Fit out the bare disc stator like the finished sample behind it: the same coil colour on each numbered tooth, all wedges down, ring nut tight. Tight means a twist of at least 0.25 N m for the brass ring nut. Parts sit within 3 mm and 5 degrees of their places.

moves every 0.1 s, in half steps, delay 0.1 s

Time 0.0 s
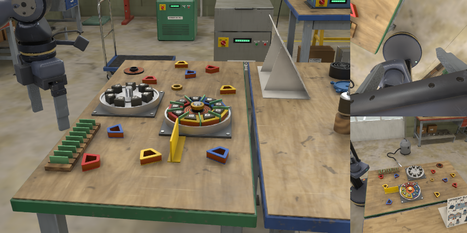C526 R433584427499600500566501425110e350535419

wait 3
Re498488501
R500502500e498480501
Re497478499
Re497476499
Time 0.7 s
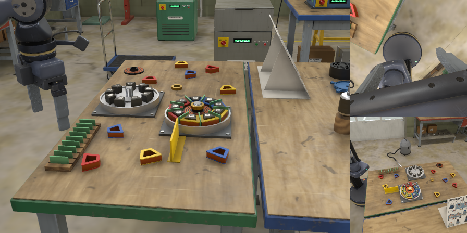C526 R433585427499600500566501425110e349532418

Re498472501
Re498466501
Re500464500
Re500462500
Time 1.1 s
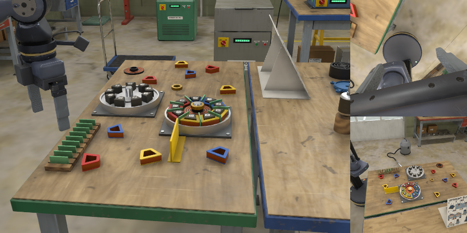C526 R433585427499600500566501425110e349525418

Re500460500
Re502458499
Re503458501
Re504460500
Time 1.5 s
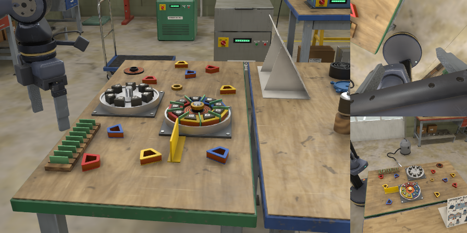C526 R433585427499600500566501425110e350516419

Re504460500
Re504460500
Re506460500
R497500499e507460501
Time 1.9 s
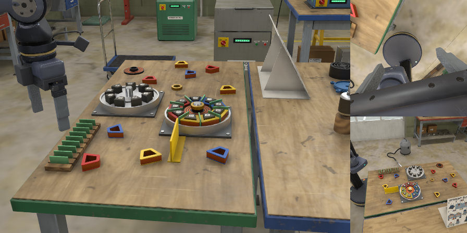C526 R433585427499600500566501425110e351509419

Re509458501
R500498500e512460502
Re511466500
Re509472501
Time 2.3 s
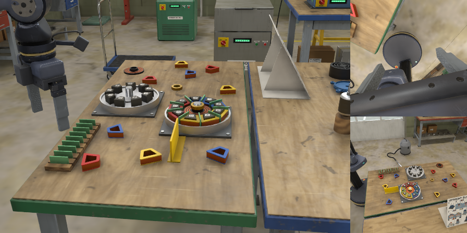C526 R433585427499600500566501425110e354499419

R499498498e506478500
Re504484500
hold
R500498500
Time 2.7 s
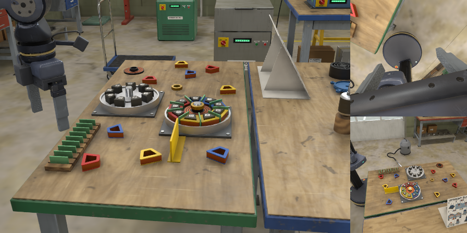C526 R433585427499600500566501425110e355495419

hold
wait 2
B500502499
B498510493
B495523484
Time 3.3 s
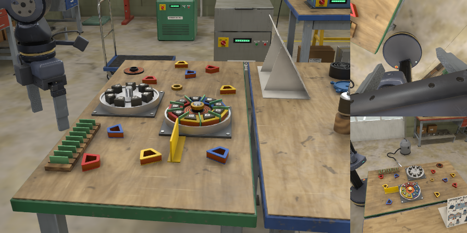C526 R433585427499600500566501425110e353495420

B493536475
B492546468
B490554462
B489559457
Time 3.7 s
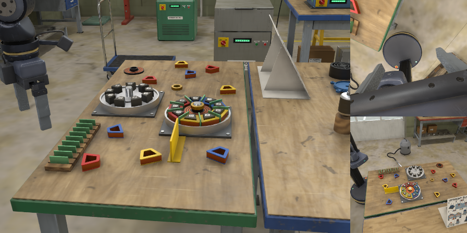C526 R422584429499600500561501421110e344495427

B490559457
B490559458
B490555461
B491546468
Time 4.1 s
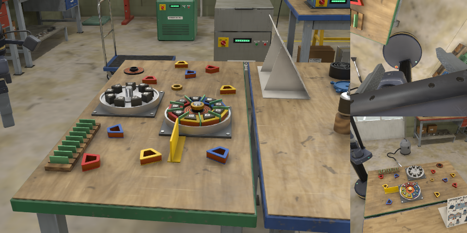C526 R402584435499600500549501413110e322495446

B493536475
B496523483
B499511492
B502507495
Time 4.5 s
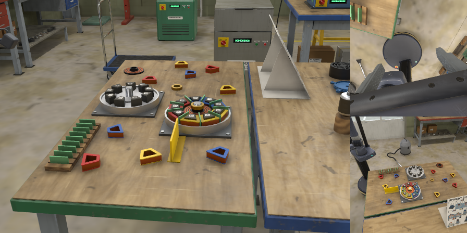C526 R392584440500600500543500410110e315495454

B506515490
B510527482
B515538475
B519547469
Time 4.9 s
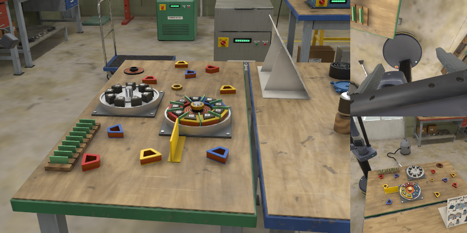C526 R391584444499600501539501408110e315495464

B522554464
B523556462
B524559460
B523556462
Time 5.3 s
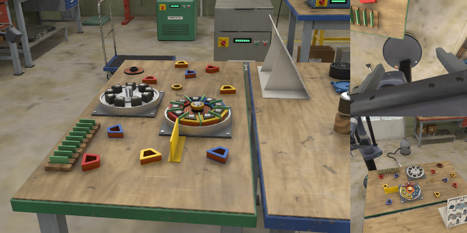C526 R389584459500600500528501404110e315495488

B521551465
B518546469
B514536476
B510526482
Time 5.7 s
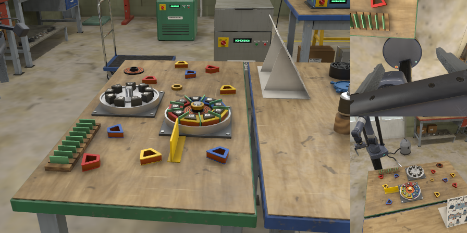C526 R389584473500600500519500402110e318495507

B506514490
B504507495
B508510492
B516519483
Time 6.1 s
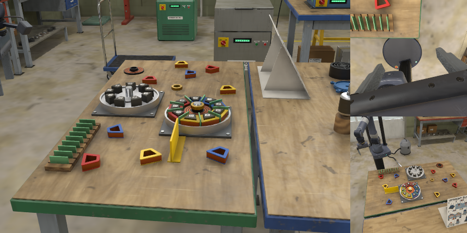C526 R389584476500600501516501401110e320495512

B524529474
B531537468
B537543462
B539546458
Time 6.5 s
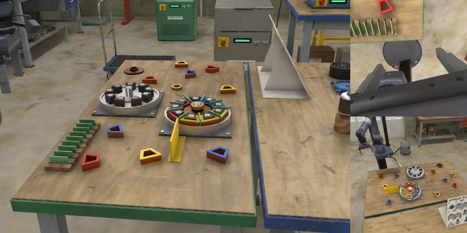C526 R395584484500600501507501400110e330495527

B539546458
B539546458
B536542462
B531537467
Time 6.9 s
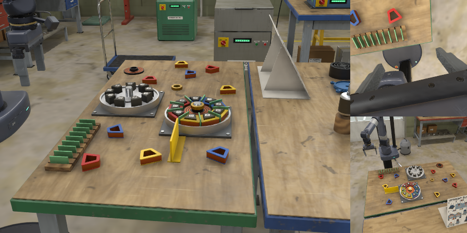C526 R405584494500600501495500400110e346495545

B525529474
B516519483
B507509492
hold
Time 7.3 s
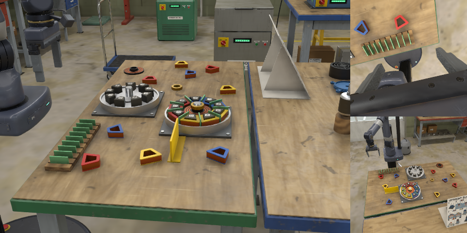C526 R411585499499600500488500401110e354495552

hold
hold
hold
hold
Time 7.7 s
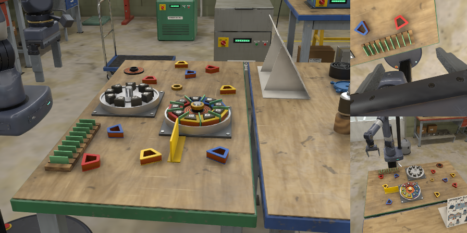C526 R411584499500600501488501401110e353495552

hold
R519516503500496500460
R542534507500490500460
R566552508500486500460
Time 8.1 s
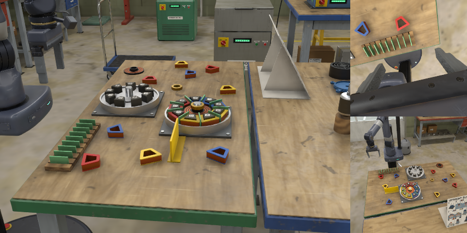C526 R415588500500600501491500400097e357496550

R582566510499482498467
R590576513499480498500
R590578513499480498500
R590582513500480500500
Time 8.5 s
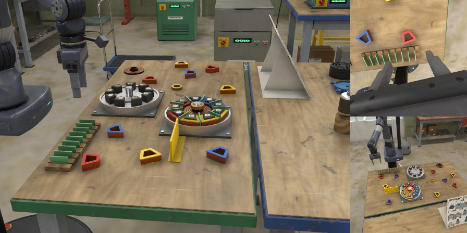C526 R434604502500600500505500400064e374501541

R587582512500480500500
R587584512499478498500
R584584511499480498500
R583586512501482497500
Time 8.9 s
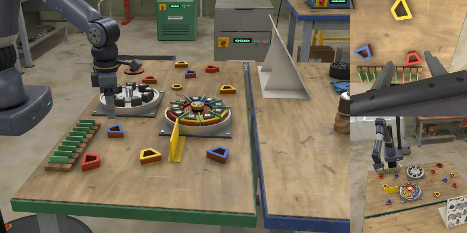C526 R453622505499600500520500402064e394511535

R583586512501480497500
R574578511499482498500
R562568509499486498500
R546552507499490498500
